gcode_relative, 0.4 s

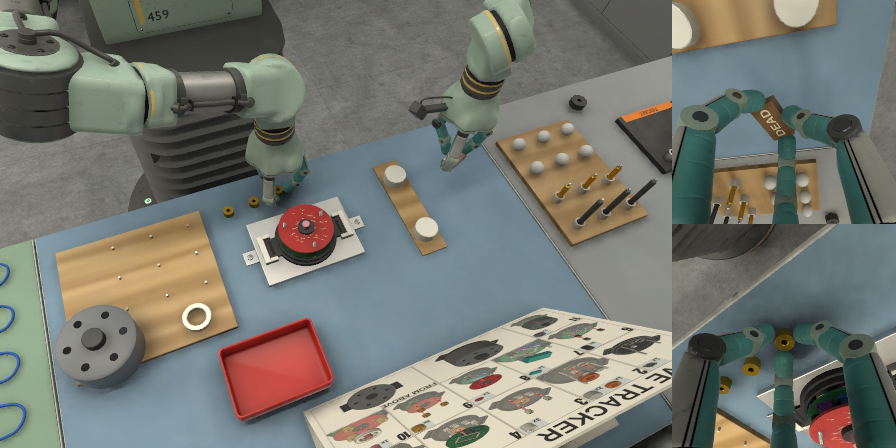R 381 61 15, 0 0 -100, 91 42 0, 20, tips 0 -18 147, 16 9 147, -16 9 147. L 454 357 80, 0 0 -100, -94 -35 -1, 27, tips 0 7 146, 26 -12 148, -26 -11 148. Base. Camera 845 -93 721, -44 27 -86, 40 91 8

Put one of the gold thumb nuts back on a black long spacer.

T1 G91 G1 X0.0 Y0.0 Z0.0 A0.0 B0.0 C0.0 S0.0
T1 M100 (thumb) 0.0 9.5 -4.5
T1 M100 (index) -10.4 -5.6 -6.0
T1 M100 (middle) 10.5 -5.7 -6.1
T2 G91 G1 X0.0 Y0.0 Z0.0 A0.0 B0.0 C0.0 S11.4
